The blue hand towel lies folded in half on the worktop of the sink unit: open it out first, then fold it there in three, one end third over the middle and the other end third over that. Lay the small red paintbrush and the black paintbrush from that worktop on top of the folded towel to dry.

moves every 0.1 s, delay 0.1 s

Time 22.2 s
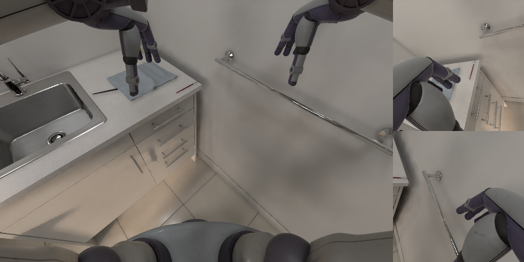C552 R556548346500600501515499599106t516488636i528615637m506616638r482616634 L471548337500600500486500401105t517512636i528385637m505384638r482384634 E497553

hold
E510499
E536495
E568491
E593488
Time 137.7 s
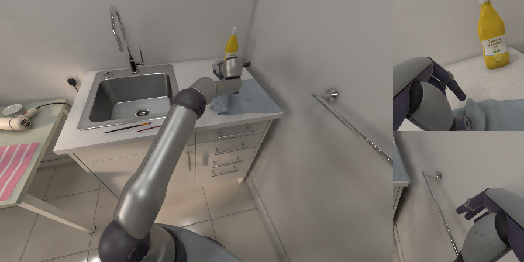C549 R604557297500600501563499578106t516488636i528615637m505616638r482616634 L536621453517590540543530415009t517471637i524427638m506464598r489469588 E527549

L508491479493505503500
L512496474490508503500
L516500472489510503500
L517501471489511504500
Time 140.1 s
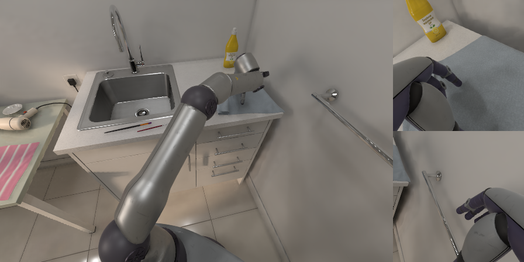C549 R604557297500600501563499578106t516488636i528615637m505616638r482616634 L556630424513599500504500400061t516506637i528393638m505464598r489469588 E527549

hold
hold
hold
L500501500
L500503500
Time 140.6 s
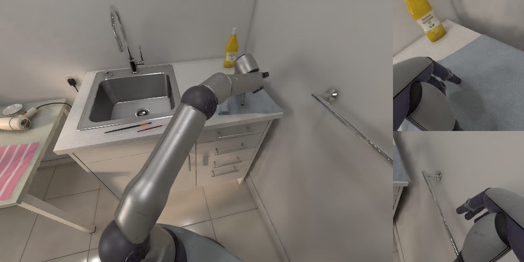C549 R604557297500600501563499578106t516488636i528615637m506616638r482616634 L556630424513599500504500400067t516510636i528388638m505464598r489469588 E527549

L500504500
L500504500
L500505500
L500505500
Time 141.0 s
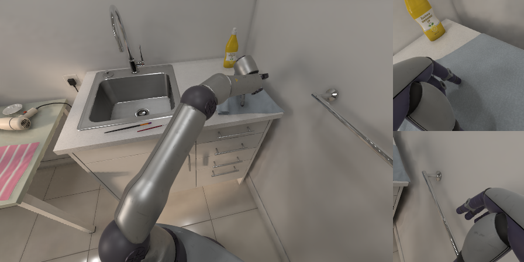C549 R604557297500600501563499578106t516488636i528615637m506616638r482616634 L556632424513599501504500400068t516510636i528388638m506464598r489469588 E527549

hold
Lt500499500
hold
hold
hold
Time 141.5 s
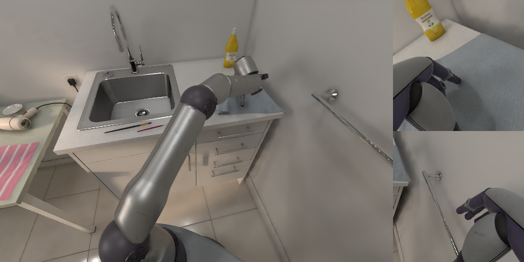C548 R604557297500600501563499578106t516488636i528615637m506616638r482616634 L556632424514599501504500400068t516511636i528388638m505464598r489469588 E527549

L497504499
L492505498499499500500t501498501
L485505497499498500500t500498501i500501500
L479505496499497500500
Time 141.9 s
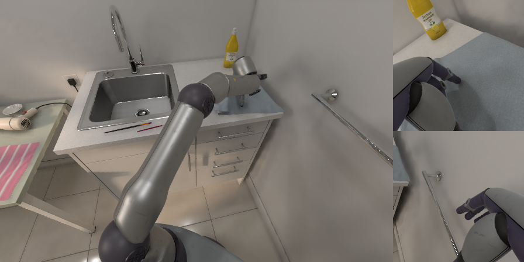C548 R604557297500600501563499578106t516488636i528615637m506616638r482616634 L554632424514599501505500400069t518511636i528387638m505464598r489469588 E527549

L475505494500496501500
L474505494500496501500t497498500
L473506494499496501500
L472506494499496501500t496497500
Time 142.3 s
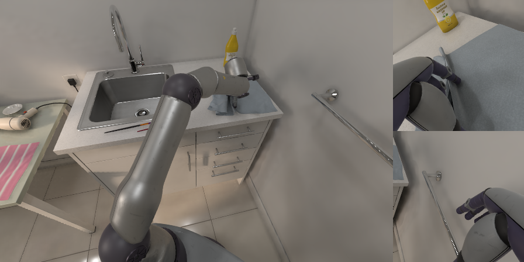C548 R604557297500600501563499578106t516488636i528615637m505616638r482616634 L544632422514599502511500401068t519511636i528388638m505464598r489469588 E527549

L473505494500496501500t496497500i500502500
L472505494500496501500t496498500
L474505494499496500500t496498500
L475505494499496500500t496498500i500502501
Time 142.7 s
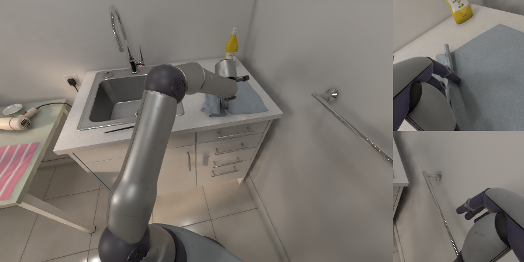C549 R604557297500600501563499578106t516488636i528615637m506616638r482616634 L533632419514599502517500401067t518510636i528388637m505464598r489469588 E527549

L480505495500497501500t496498500
L486505497t497498500
L492505498499499501500t497495500
L496505499
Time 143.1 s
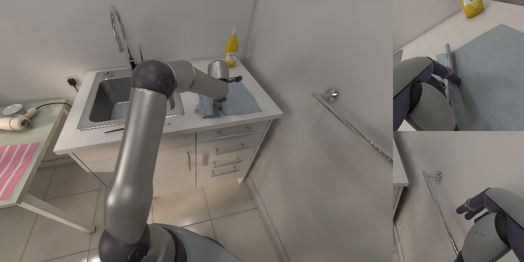C548 R604557297500600501563499578106t516488636i528615637m506616638r482616634 L526632418514599503520500402067t516509636i528388638m506464598r489469588 E527549

Lt498496501
hold
Lt500498501i500503501
hold
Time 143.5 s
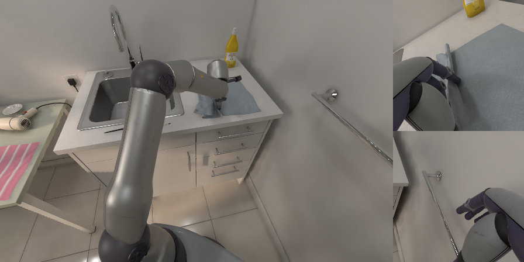C548 R604557297500600501563499578106t516488636i528615637m506616638r482616634 L525632418514599503520500402064t515507636i528388638m505464598r489469588 E527549

L500499500500500500500t500498500
L500498500
L500494500500500501500
L501484500t501504500i500499499
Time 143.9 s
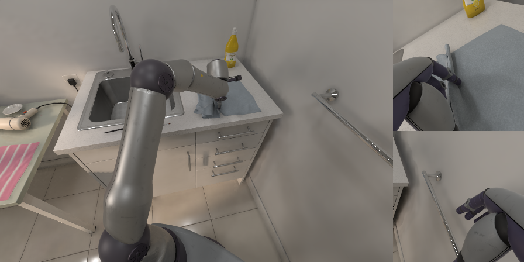C549 R604557297500600501563499578106t516488636i528615637m506616638r482616634 L525631417514599503520500402061t515505636i528390639m506464598r489469588 E527549

L499477500500500502500t501505500i500498499
L494477499500501505500
L488482498499503509500
L481486498499503512500
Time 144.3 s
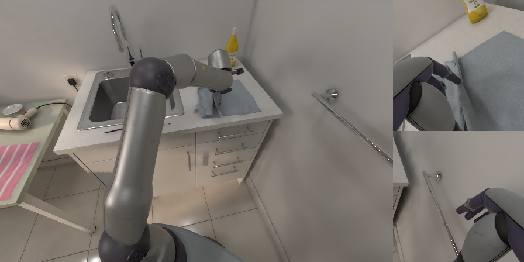C549 R604557297500600501563499578106t516488636i528615637m505616638r482616634 L523622417508600502519501402067t516510636i528389638m505464598r489469588 E527549

L476491498499503511500
L472496496499503509500
L471500496500502506500
L477502496
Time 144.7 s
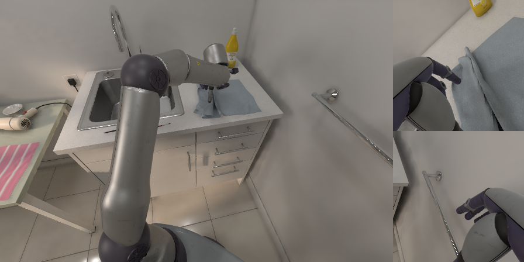C549 R604557297500600501563499578106t516488636i528615637m506616638r482616634 L512619416493600501514502401067t516510636i528389638m505464598r489469588 E527549

L485502497
L493501499
hold
hold
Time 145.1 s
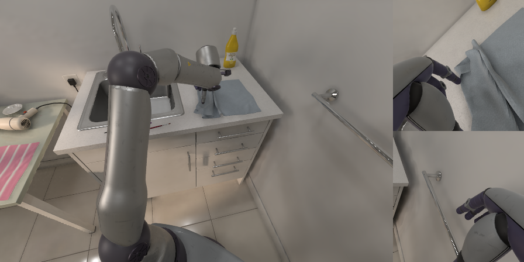C549 R604557297500600501563499578106t516488636i528615637m505616638r482616634 L506620415492600501514502401067t516510636i528389638m505464598r489469588 E527549

hold
L500505500
L499511499
L499517499499499500500
L499519500
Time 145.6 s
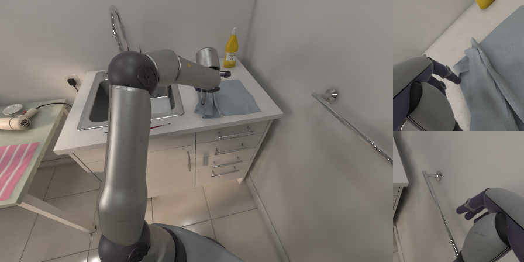C549 R604557297500600501563499578106t516488636i528615637m506616638r482616634 L506622415492600501514502401067t516510636i528389638m506464598r489469588 E527549

L499517500
L499509500500500499500
L501504500
L500501500
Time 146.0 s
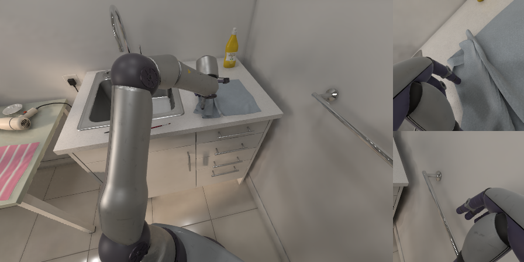C549 R604557297500600501563499578106t516488636i528615637m506616638r482616634 L505628415493600500515501401067t516510636i528389638m505464598r489469588 E527549

hold
hold
L500501500
L500503500
L500504500
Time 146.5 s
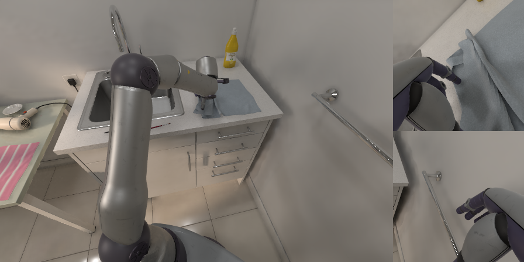C549 R604557297500600501563499578106t516488636i528615637m506616638r482616634 L505629414493600500515501401067t516510636i528389638m505464598r489469588 E527549

L500504500
L500504500
L500505500
hold
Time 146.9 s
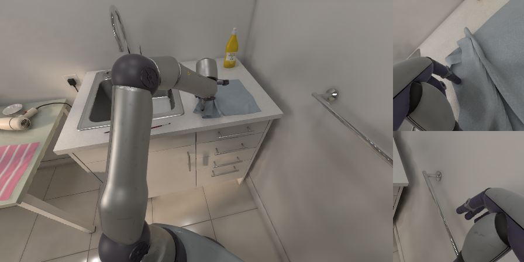C549 R604557297500600501563499578106t516488636i528615637m506616638r482616634 L505631414493600500515501401067t516510636i528389638m506464598r489469588 E527549

L500502500
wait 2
Lt501500500
hold
L500503500
L500504500
Li500499500
Lt501499500
hold
Li500501500
